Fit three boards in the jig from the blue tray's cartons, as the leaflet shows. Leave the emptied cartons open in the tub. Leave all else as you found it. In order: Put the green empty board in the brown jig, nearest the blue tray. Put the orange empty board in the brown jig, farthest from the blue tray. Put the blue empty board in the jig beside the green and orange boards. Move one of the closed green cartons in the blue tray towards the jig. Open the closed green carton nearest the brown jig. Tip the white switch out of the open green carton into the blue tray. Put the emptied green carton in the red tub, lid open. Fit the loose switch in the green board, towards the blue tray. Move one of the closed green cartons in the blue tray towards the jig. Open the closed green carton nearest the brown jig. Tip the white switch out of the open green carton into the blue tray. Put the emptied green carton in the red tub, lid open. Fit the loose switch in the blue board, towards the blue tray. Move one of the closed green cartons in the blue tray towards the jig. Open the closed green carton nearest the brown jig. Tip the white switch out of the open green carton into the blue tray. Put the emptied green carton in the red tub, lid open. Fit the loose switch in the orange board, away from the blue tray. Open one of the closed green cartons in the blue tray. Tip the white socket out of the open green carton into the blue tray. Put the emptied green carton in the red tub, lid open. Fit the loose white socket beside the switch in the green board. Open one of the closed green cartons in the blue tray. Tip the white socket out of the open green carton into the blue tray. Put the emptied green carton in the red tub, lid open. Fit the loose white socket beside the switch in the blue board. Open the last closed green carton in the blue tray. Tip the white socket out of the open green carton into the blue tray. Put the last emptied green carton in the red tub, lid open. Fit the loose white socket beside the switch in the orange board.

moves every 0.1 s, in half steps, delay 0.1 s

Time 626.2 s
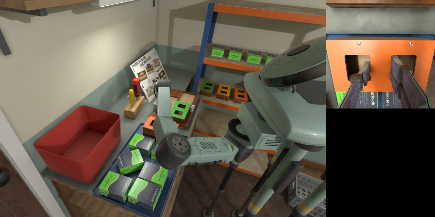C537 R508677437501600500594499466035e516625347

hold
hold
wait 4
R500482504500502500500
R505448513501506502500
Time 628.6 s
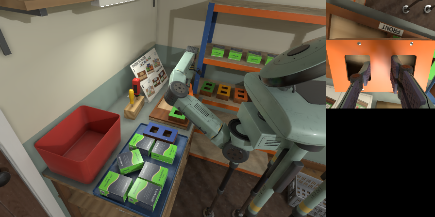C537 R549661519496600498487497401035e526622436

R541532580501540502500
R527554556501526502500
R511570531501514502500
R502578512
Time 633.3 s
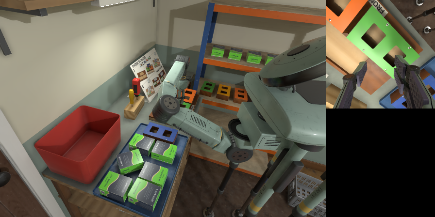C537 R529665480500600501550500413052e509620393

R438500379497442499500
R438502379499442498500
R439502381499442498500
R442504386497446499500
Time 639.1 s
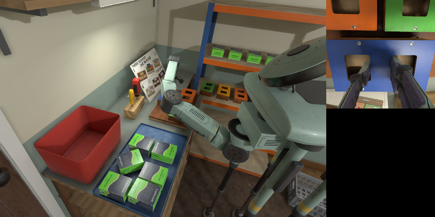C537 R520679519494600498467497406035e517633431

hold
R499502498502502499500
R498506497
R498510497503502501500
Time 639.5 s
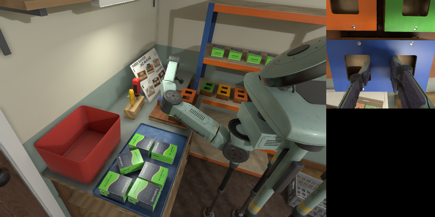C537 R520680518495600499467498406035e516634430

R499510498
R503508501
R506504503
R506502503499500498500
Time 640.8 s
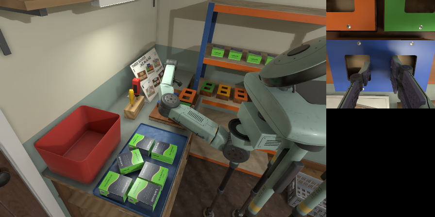C537 R519684518500600501466501406035e515637429

R500500500500500500500
hold
hold
hold
R500498500
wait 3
R500500500500500500540
R500500500500500500540
R500500500500500500540
R500500500500500500540
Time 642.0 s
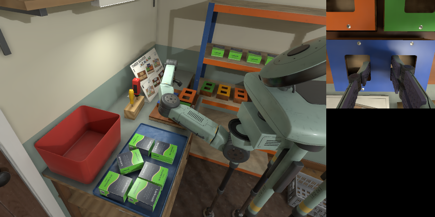C537 R520684518500600501466501406046e515637429

R500500500500500500540
R500500500500500500537
hold
hold
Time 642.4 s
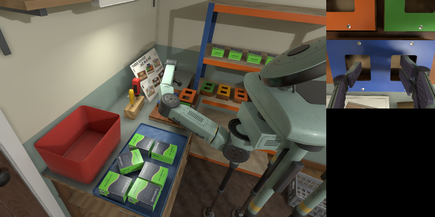C537 R520684518500600501466501406081e515637429

hold
hold
hold
hold
R499492498500498500500
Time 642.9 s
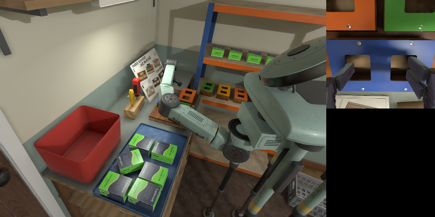C537 R519684518500600501466501406096e515637429

R495464491500492500500
R491438480500484500500
R482438460501464502500
R473456437501444502500
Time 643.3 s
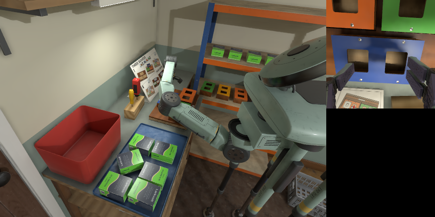C537 R518675514499600501478501402096e514632425

R464480417501426502500
R461492407504418502500
R458498402504412502500
R456498399504410502500
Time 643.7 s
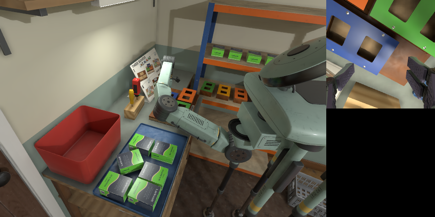C537 R510672496496600503534504406096e509628406

R458498398505408501500
R458498398505410501500
R457498400507410500500
R457500400507410500500
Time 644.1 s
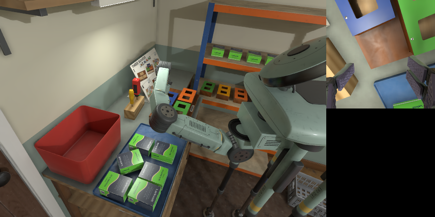C537 R501671475492600504584508446096e508624383

R457500400507412500500
R458500402507412500500e509512407
R457502400509410499500e511524406
R457504400511412499500
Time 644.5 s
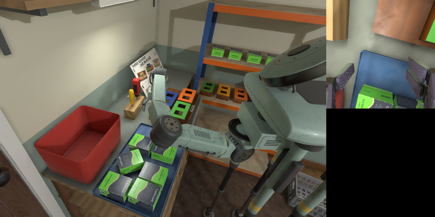C537 R493672454489599505599510508096e510624363

R458502402511414499500
R459502401512412500500
R458502402512412500500
R458504402512414500500
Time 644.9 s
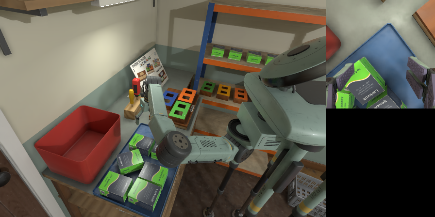C537 R484672434486599506576507565096e518623344

R463512411511422499500
R470524427511436499500e522530446
R479540452506456499500e503554461
R488548470504472500500e498548476
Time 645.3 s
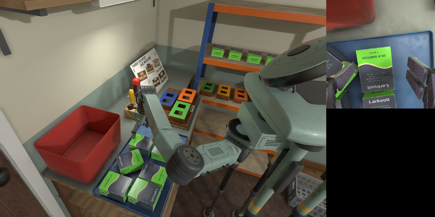C537 R478677418484599506538500593096e524628333

R496534489
R498512497
hold
hold
R498514501
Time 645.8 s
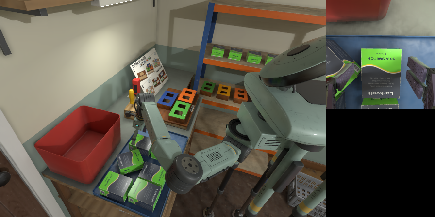C537 R477681417484598506533500594096e524631331

R498530504498500501500
R499548503
R501552502
R500550500
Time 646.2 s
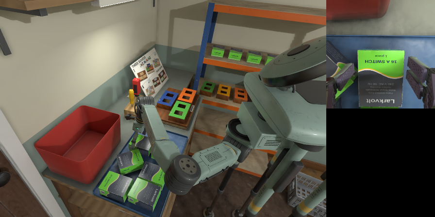C537 R477689417483598505533501594096e523634331

R500540500
R500522500
hold
R500500500
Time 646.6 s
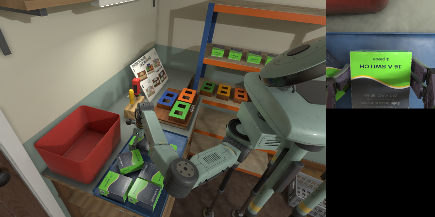C537 R477695417483598505533500594096e522637331

R500500500
R500500500500500500481
hold
hold
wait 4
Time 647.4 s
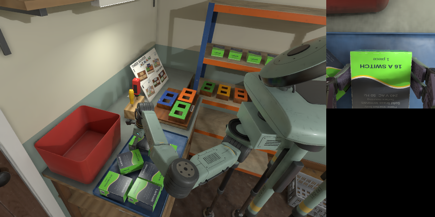C537 R477695417483598505533500594088e522637331

hold
hold
hold
R500502500500500500491
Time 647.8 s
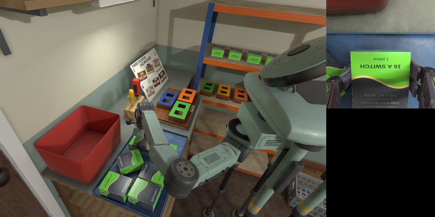C537 R477694417483598506533500594084e522637331

hold
R500494500
R500458500
R500416500
R501394502
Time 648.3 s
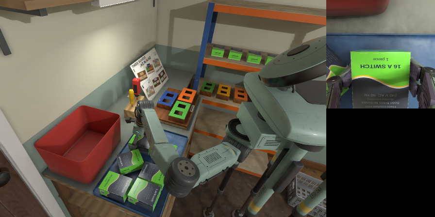C537 R477686417483598506533500594084e523633331

R504394507
R516412523
R531434542
R546468564
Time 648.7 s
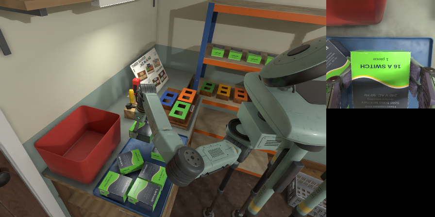C537 R480668422483598506533500594084e524623336

R555498577e475486549
R548536567
R535564549
R517586522
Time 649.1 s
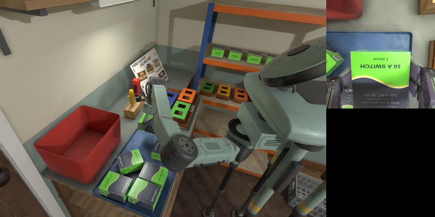C537 R490673435483598505533501594084e519622344

R507598508
R500594500
R500582500
R500550500
